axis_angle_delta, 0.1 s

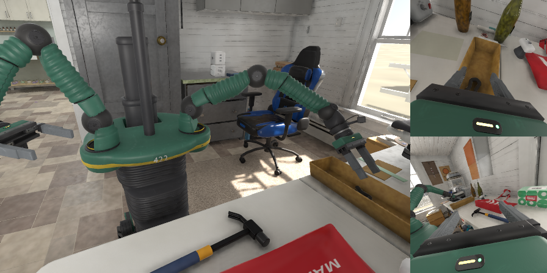R 319 -317 282, 61 79 -7, 79 -61 -1, 110. L 621 629 113, 78 3 -63, 4 -100 -1, 67. Base. Camera 953 -175 547, -82 39 -42, 43 90 1

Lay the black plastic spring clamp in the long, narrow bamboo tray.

right position: 0.0 0.0 0.0; rotation: -0.74 -0.67 0.06 0.1
left position: -1.9 -0.1 4.8; rotation: -0.99 0.11 0.04 0.2; gripper: 7.9
base: 0.0 0.0 0.0
